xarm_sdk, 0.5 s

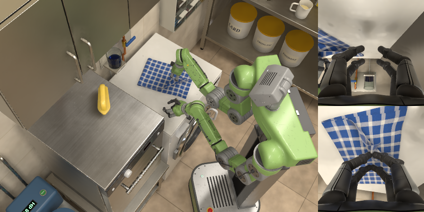R 307 -580 929, 8 -14 -99, 55 83 -7, 0, tips 18 -4 147, 18 11 146, -18 5 147, -18 -5 147. L 388 -356 933, 50 -51 -70, 72 70 0, 30, tips 18 23 146, 18 -23 147, -18 -23 147, -18 23 146. Camera 664 680 2802, -10 -49 -87, -99 16 3
right.set_servo_cartesian([307.3, -580.3, 929.3, -176.0, 8.4, 146.8])
right.set_gripper_position(0)
right.move_thumb(18.2, -4.0, 146.6)
right.move_index(18.4, 10.8, 146.0)
right.move_middle(-18.4, 4.6, 146.8)
right.move_ring(-18.4, -4.9, 146.8)
left.set_servo_cartesian([388.5, -356.1, 933.2, 179.7, 45.2, 134.0])
left.set_gripper_position(202)
left.move_thumb(18.4, 23.0, 146.3)
left.move_index(18.4, -23.0, 146.9)
left.move_middle(-18.4, -23.0, 146.9)
left.move_ring(-18.4, 22.7, 146.2)

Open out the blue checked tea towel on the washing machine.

right.set_servo_cartesian([331.3, -691.7, 944.8, -178.4, 3.3, 146.6])
right.move_thumb(18.1, 18.9, 132.3)
right.move_index(18.4, -22.1, 127.1)
right.move_middle(-18.4, -26.9, 125.5)
right.move_ring(-18.4, 27.1, 125.8)
left.set_servo_cartesian([364.6, -385.3, 917.0, 180.0, 46.8, 127.8])
left.set_gripper_position(201)
left.move_thumb(18.4, 23.2, 146.4)
left.move_index(18.4, -23.1, 146.1)
left.move_middle(-18.4, -23.1, 146.1)
left.move_ring(-18.4, 23.1, 146.1)
